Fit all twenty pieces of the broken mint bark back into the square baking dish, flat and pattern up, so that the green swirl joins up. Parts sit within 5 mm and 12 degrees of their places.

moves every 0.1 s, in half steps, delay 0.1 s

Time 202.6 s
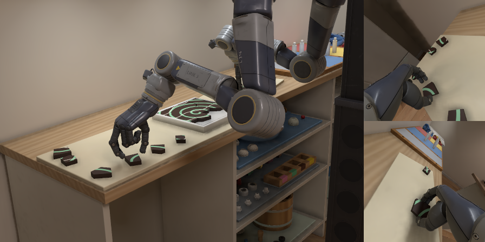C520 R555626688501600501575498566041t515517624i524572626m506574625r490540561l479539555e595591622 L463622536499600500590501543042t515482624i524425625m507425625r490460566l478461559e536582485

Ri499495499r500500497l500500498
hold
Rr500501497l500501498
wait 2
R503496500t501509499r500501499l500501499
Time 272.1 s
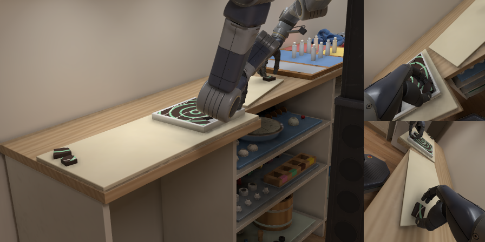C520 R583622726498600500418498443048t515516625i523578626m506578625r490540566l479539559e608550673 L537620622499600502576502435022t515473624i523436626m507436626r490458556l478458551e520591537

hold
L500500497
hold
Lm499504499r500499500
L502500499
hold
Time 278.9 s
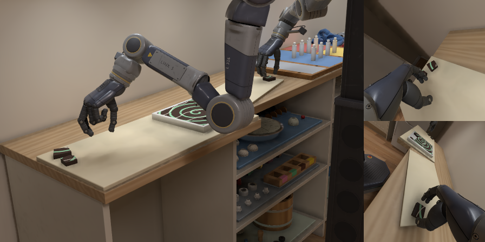C520 R583622726498600500418498443048t515516625i523578626m506578625r490540566l479539559e608551672 L438613550499600500591501542041t515481625i524425626m506425626r490460566l479461559e522592519

L434508451500480503500
L440514454498480501500
L448522460500482500500
L463530471501488502500
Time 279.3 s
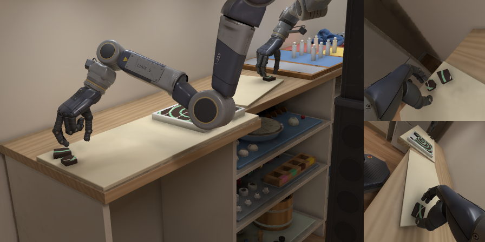C520 R583622726498600500418498443048t515516625i523578626m506578625r490540566l479539559e608551672 L424616540499600500584501555042t515481625i524425626m506425626r490460566l479461559e513589518

L480534483501494502500
L492526491e496498495
L499516496e498498494
hold
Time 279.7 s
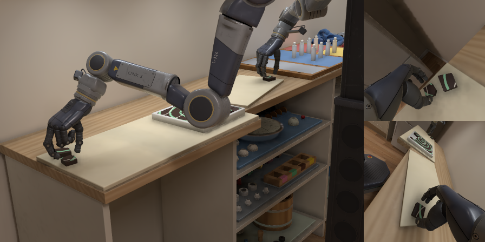C520 R583622726498600500418498443048t515516625i523578626m506578625r490540566l479539559e608551672 L421622538498600500582501557042t515481625i524425626m506425626r490460566l479461559e512589517

L502502499
hold
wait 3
L502500499500498500500
hold
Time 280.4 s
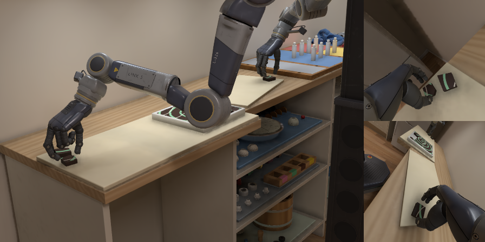C520 R583622726498600500418499443048t515516625i523578626m506578625r490540566l479539559e608550672 L421622538498600500582502558042t515481625i524425626m506425626r490460566l479461559e512589517

L502498499
hold
hold
hold
L502504499500502500500
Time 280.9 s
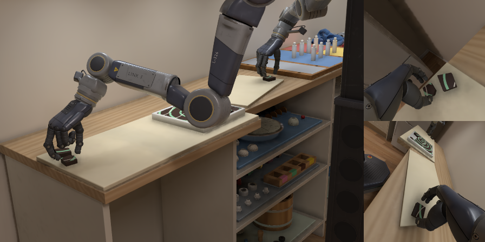C520 R583622726498600500418499443048t515516625i523578626m506578625r490540566l479539559e608550672 L421622538498600500582502558042t515481625i524425626m506425626r490460566l479461559e512589517

L504510499
L502512499
L500512500
L502510499
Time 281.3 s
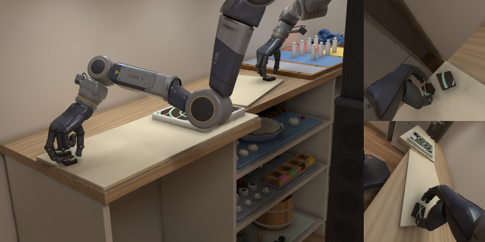C520 R583622726498600500418499443048t515516625i523578626m506578625r490540566l479539559e608550672 L421625538498600500582502557042t515481625i524425626m506425626r490460566l479461559e513589517

L503508497
hold
hold
L500500497t500494500i500506500m500505500
Li500507500
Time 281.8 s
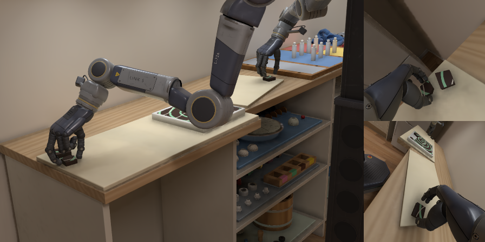C520 R583622726498600500418499443048t515516625i523578626m506578625r490540566l479539559e608550672 L421626538498600500582502557041t515481625i524425626m506425626r490460566l479461559e513589517

Lt500494500i500507500m500505500
Lt500499500i500502500m500506500
hold
Lt501496499i500504499m500501499
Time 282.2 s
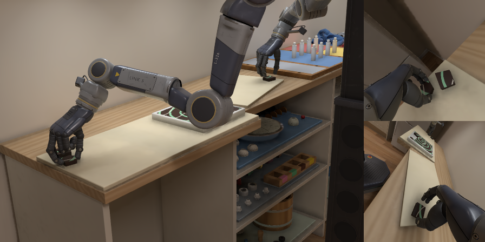C520 R583622726498600500418499443048t515516625i523578626m506578625r490540566l479539559e608550672 L421626538498600500582502557032t514478625i524430626m506431626r490460566l479461559e513589517

L502500499t501490498i499506499m500501499r500500499l500500499
Lt501487497i499507498m500502498r500500497l500500497
Lm500504499
Lt501490498r500500497
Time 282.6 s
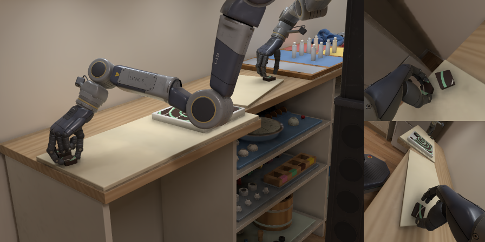C520 R583622726498600500418499443048t515516625i523578626m506578625r490540566l479539559e608550672 L421626538498600500582502557030t515476624i524431626m506431625r490460564l479460557e513589517

Lr500500497l501499498
Ll501499498
Lr500500497l500499498
hold
L500494497r500499497l500500498
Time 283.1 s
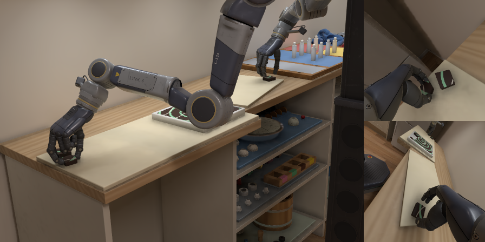C520 R583622726498600500418499443048t515516625i523578626m506578625r490540566l479539559e608550672 L421626538498600500582502557030t515477624i524431626m507431625r490460560l479459554e513589517

L500486497
L504472499r500499498l500499498
L511462504
L527460514
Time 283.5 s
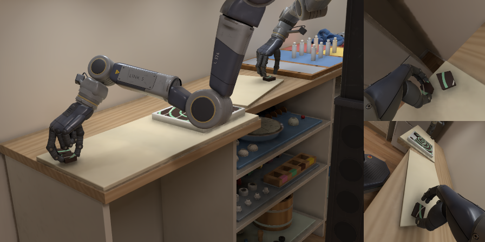C520 R583622726498600500418499443048t515516625i523578626m506578625r490540566l479539559e608550672 L422622538498600500582502557030t515477624i524431626m507431625r490459558l479459552e513589517

L542464525500498500500r500499499l500500499
L554472536500496500500
L560480543500496500500
L563486546499496498500r499499499
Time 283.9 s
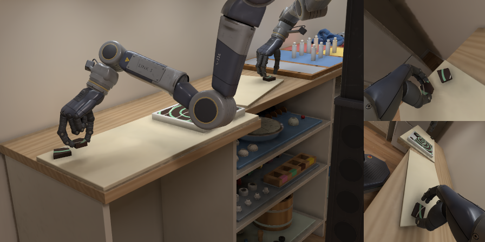C520 R583622726498600500418499443048t515516625i523578626m506578625r490540566l479539559e608550672 L432614545497600500581502559030t515477624i524431626m507431625r490458557l478458551e517591520

L566488546499494498500
L570490548e512504508
L572492551500496500500e511502507
L574494550502494499500e509502511
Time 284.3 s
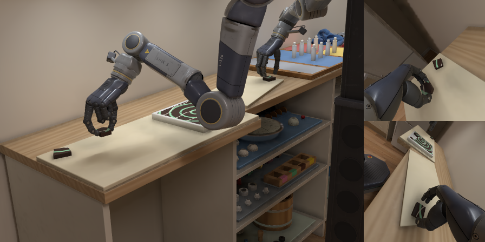C520 R583622726498600500418499443048t515516625i523578626m506578625r490540566l479539559e608550673 L447612556498600499579502561030t515477624i524431626m507431625r490458556l478458551e521592522

L574496553502494499500e503502513
L574496553
L570496548500496500500
L555496537e511502528
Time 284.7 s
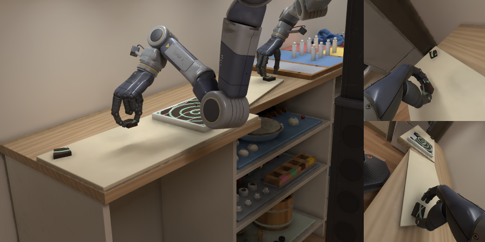C520 R583622726498600500418498443048t515516625i523578626m506578625r490540566l479539559e608550673 L463611568497600500577502564030t515477624i524431626m507431625r489458556l478458551e522592525

L538498526502498499500e528506536
L530500519500498497500e537504537
L527500519e535502535
L530502519500498500500e534502531
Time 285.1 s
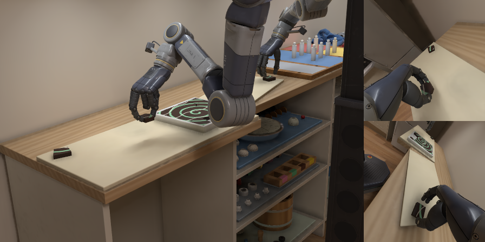C520 R583622726498600500418498443048t515516625i523578626m506578625r490540566l479539559e608550673 L472610574498600499575502566030t515477624i524431626m507431625r489458556l478458551e530593532

L530500519e534500531
L530498519500498500500e534498531
L531498521e534496531
L531498521500498500500e533496530
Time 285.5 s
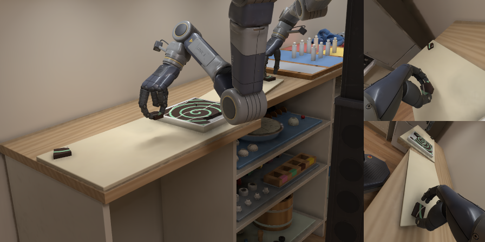C520 R583622726498600500418498443048t515516625i523578626m506578625r490540566l479539559e608550672 L478610579497600499574502567030t515477624i524431626m507431625r489458556l478458551e538593538

L532498522e536494530
L543498529502496499500e545490535
L557496536502496499500e555486540
L566496541500496500500e562482542
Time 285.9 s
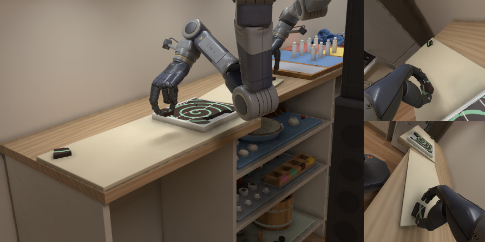C520 R583622726498600500418499443048t515516625i523578626m506578625r490540566l479539559e608550673 L487610586498600500572502569030t515477624i524431626m507431625r489458556l478458551e548591545

L572496544500496500500e568476542
L576498546499496498500e566470541
L574500547499494498500e561468538
L573502548500494500500e555466534
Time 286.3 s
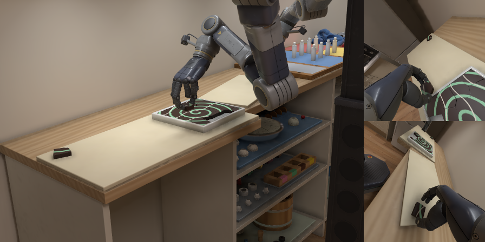C520 R583622726498600500418498443048t515516625i523578626m506578625r490540566l479539559e608551672 L503610596498600499570502571030t515477624i524431626m507431625r489458556l478458551e562585553

L570506548500496500500e558458535
L567506548502496499500e562452536
L569506547502496499500e560448536
L563510543500496500500e551446533
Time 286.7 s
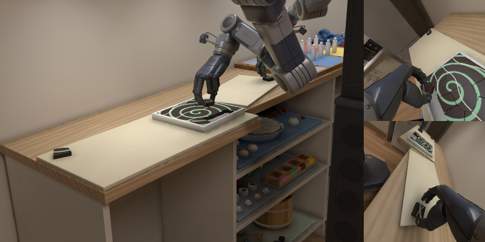C520 R583622726498600500418498443048t515516625i523578626m506578625r490540566l479539559e608551672 L518611607498600499567502574030t515477624i524432626m507431625r489458556l478458551e575575561

L559514539500496500500e543446532
L547522531e532456525
L531530518502498499500e516474515
L515530508e504492507
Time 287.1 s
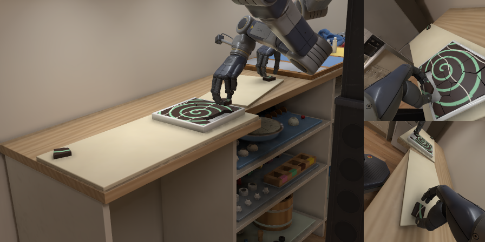C520 R583622727498600500418498443048t515516625i523578626m506578625r490540566l479539559e608551672 L530615616498600499566502575030t515477624i524432626m507431625r489458556l478458551e582566565

L503520500e497500503
L499510496
hold
L500500497
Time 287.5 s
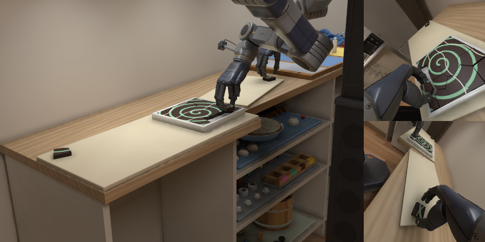C520 R583622726498600500418498443048t515516625i523578626m506578625r490540566l479539559e608550672 L531619616498600499565502576030t515477624i524432626m507431625r489458556l478458551e582567565

hold
L500498497501500502500i500506499m499504498r500499500
hold
L500500497
hold
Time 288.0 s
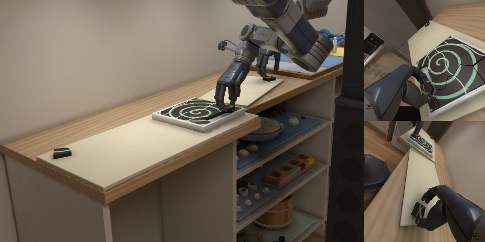C520 R583622726498600500418498443048t515516625i523578626m506578625r490540566l479539559e608550672 L531619616498600499565502576030t515477624i524432626m506431625r490457556l478458551e582567565

hold
L497500497
L496502498
L497504497
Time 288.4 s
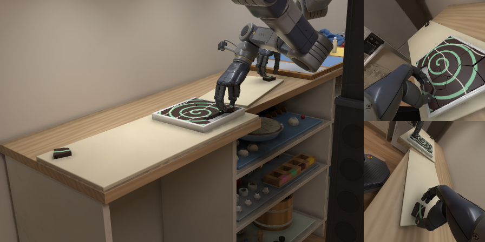C520 R583622726498600500418498443048t515516625i523578626m506578625r490540566l479539559e608550672 L531620616498600499565502576030t515477624i524432626m506431625r490457556l478458551e582567565

L497506497
L499506496
L499506496
hold
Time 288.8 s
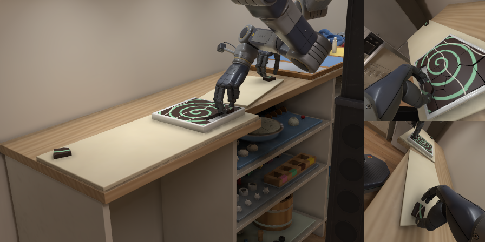C520 R583622726498600500418498443048t515516625i523578626m506578625r490540566l479539559e608550672 L530621616498600500565502576030t515476624i525432626m506431625r490457556l478458551e581568565

L502502499
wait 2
L502502499
hold
L503502497
hold
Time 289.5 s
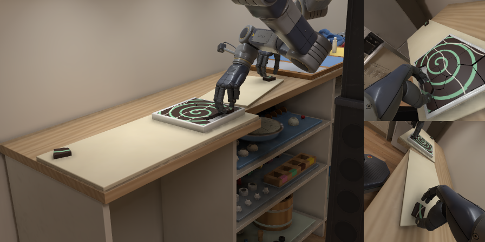C520 R583622726498600500418498443048t515516625i523578626m506578625r490540566l479539559e608550672 L531621617498600500565502576030t515476624i525431626m506431625r490457556l478458551e581567565

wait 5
L502500499
hold
hold
L503500497
hold
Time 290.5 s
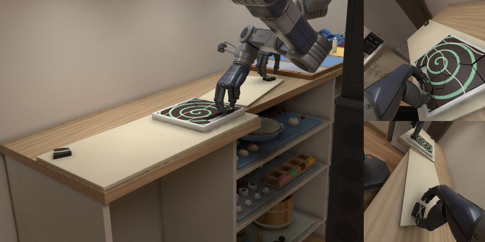C520 R583622726498600500418498443048t515516625i523578626m506578625r490540566l479539559e608550672 L531621617498600500565502576030t515476624i525431626m506431625r490457556l478458551e581567565

L503500497
hold
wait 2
Li498507498m500504499
hold
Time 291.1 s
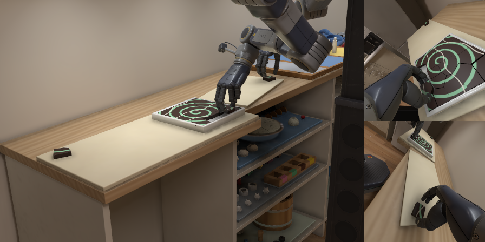C520 R583622726498600500418498443048t515516625i523578626m506578625r490540566l479539559e608550672 L531621617498600500565502576030t515476624i524431626m506431625r490457556l478458551e581567565

hold
hold
hold
hold
L497500497
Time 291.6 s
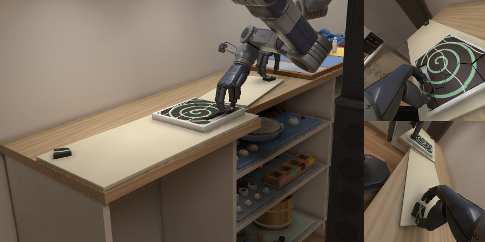C520 R583622726498600500418498443048t515516625i523578626m506578625r490540566l479539559e608550672 L531621617498600500565502576030t515476624i523431625m506431625r490457556l478458551e581567565

hold
L497498497500498500500
hold
hold
hold
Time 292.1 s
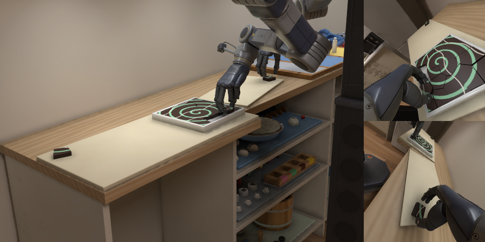C520 R583622726498600500418498443048t515516625i523578626m506578625r490540566l479539559e608550672 L531621617498600499565502576030t514477624i523432625m506431625r490457556l478458551e581567566

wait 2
Lt500495499i500503499m500502499
Lt500499500i500501500m500501500
Lt500501500i500498500m500498500
Lt500503500i500497500m500497500
Lt500504500i500496500m500496500
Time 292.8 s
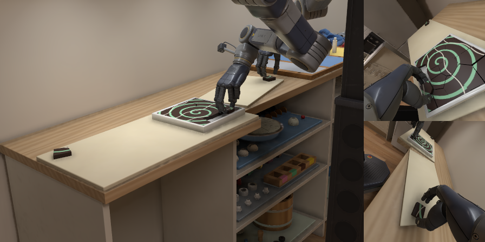C520 R583622726498600500418498443048t515516625i523578626m506578625r490540566l479539559e608550672 L531621617498600499565502576034t514478625i524429626m506429625r490457556l478458551e581567566

Lt500504500i500495500m500496500r500501502l500501501
Lt501502500r500500504l501503503
Lr500501504l501502505
Lm500499500
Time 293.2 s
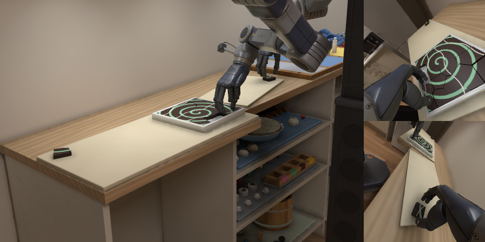C520 R583622726498600500418498443048t515516625i523578626m506578625r490540566l479539559e608550672 L531621617498600499565502576042t515482624i524425626m506425625r490457560l479461554e581567566

Lr500503504l500500502
Lr500502505l500500502
hold
Ll501500502
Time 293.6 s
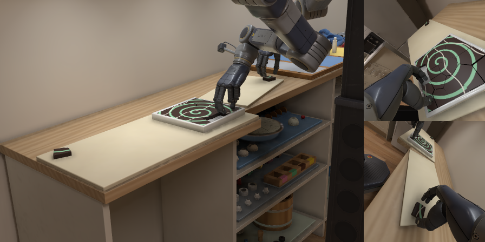C520 R583622726498600500418498443048t515516625i523578626m506578625r490540566l479539559e608550672 L531621617498600499565502576042t515482624i524424626m506425625r490460565l478461557e581567566

Lr500500501
Ll500500502
hold
Ll500500501
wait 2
L502494496
L499486496
L488474489500502500500
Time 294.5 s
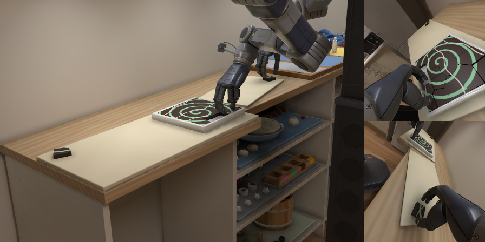C520 R583622726498600500418498443048t515516625i523578626m506578625r490540566l479539559e608550672 L531620617498600499565502576042t515482624i524424626m506425625r490460566l478461559e581567566

L474468482500504500500
L455472472500508500500
L439478462500510500500e492514491
L431486459500510500500
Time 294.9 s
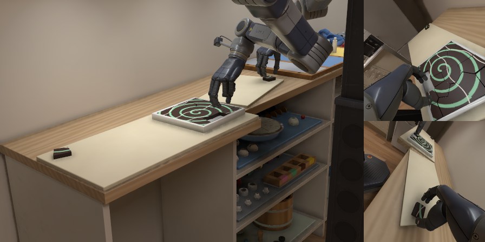C520 R583622726498600500418498443048t515516625i523578626m506578625r490540566l479539559e608550672 L523614612498600499568502573042t515482624i524424626m506425625r490460566l478461559e581569563

L427490457500510500500m500499500
L426492456500510500500
L424494454500512500500t500501500i500499500
L421494454500512503500e475522492
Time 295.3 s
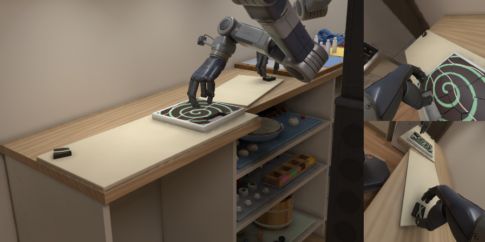C520 R583622726498600500418498443048t515516625i523578626m506578625r490540566l479539559e608550672 L507612604499600500574501567043t515482624i524424626m506424625r490460566l478461559e576575561

L420494452500512503500i500499500m500499500e475518495
L416496451500512500500t500501500e467518499
L413498450500512500500t500501500i500499500e464518501
L416498451501514502500e464516504
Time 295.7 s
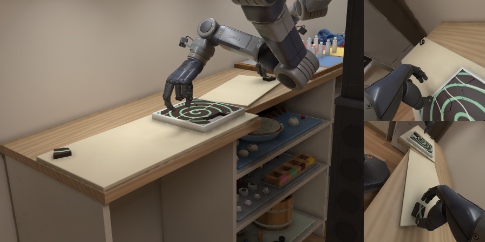C520 R583622726498600500418498443048t515516625i523578626m506578625r490540566l479539559e608550673 L489611594499600499580501560044t515483624i524423626m506423625r490460566l478461559e569579560

L418496449501514502500t500502500i500499500m500499500
L419496451500512500500t500501500
L420498452500512500500t500501500i500499500m500499500
L420500452501514502500t500501500
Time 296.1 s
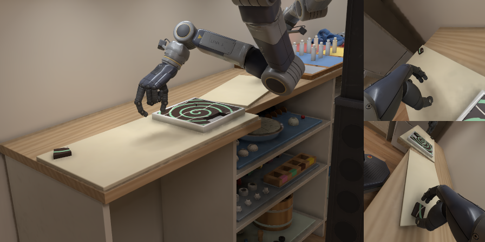C520 R583622726498600500418498443048t515516625i523578626m506578625r490540566l479539559e608551672 L470611583499600500586501552047t515484624i524423626m506422625r490460566l478461559e560582562

L418502449501514502500i500499500m500499500
L418504449501512502500i500499500
L417502452501512502500t500501500i500498500m500499500
L417502452501512502500i500499500m500499500e440490525
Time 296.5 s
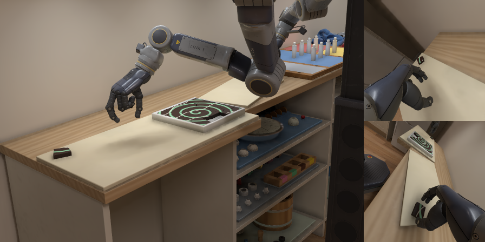C520 R583622726498600500418498443048t515516625i523578626m506578625r490540566l479539559e608551672 L452612573499600500590501543048t515485624i524421625m506421625r490460566l478461559e548582566

L419502451501512502500t500502500i500499500m500499500e437488525
L420504452500512503500
L421506454500512503500
L426506456500512500500
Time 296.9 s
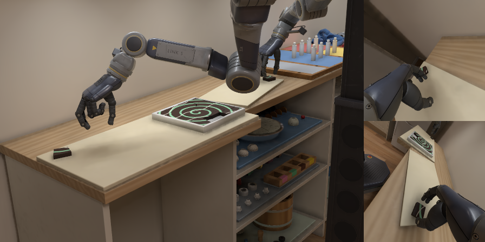C520 R583622726498600500418498443048t515516625i523578626m506578625r490540566l479539559e608551672 L434612563499600500594501534051t514486624i524420625m506420625r490460566l478461559e533580570

L428508459500512500500
L432514460501510502500
L442522465501508502500
L461530476501506502500
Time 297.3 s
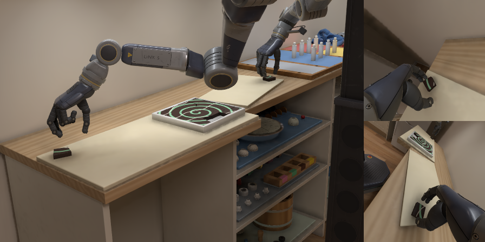C520 R583622726498600500418498443048t515516625i523578626m506578625r490540566l479539559e608551672 L418615553499600500596501527051t514487624i524420625m506420625r490460566l478461559e519577569

L478536487501504502500
L490530495e492500496
L497518497e498498501
L500508500
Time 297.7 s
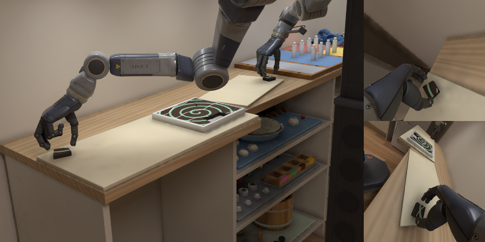C520 R583622726498600500418498443048t515516625i523578626m506578625r490540566l479539559e608551672 L413622551499600500597501524051t514487624i524420625m506420625r490460566l478461559e516577567

hold
hold
hold
hold
L503502500
